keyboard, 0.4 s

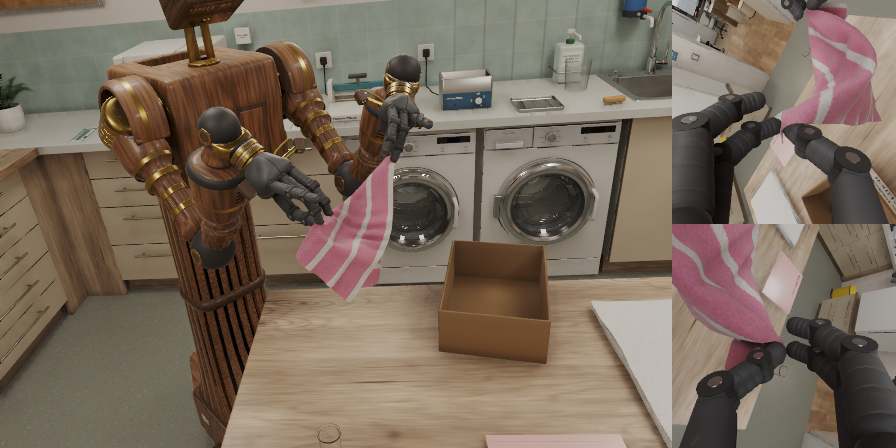R -76 439 859, 67 63 -38, 33 -72 -62, 0, tips 0 -7 143, 23 12 147, 0 10 146, -23 103 129. L 73 390 990, -19 48 -86, -38 77 52, 0, tips 0 8 144, 23 -25 147, 0 -9 145, -23 -103 128. Camera 827, -4 47 88, 100 9 0

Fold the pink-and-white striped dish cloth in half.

R> a7 f22 w5 i1 L> a3 r5 w7 i3 l5
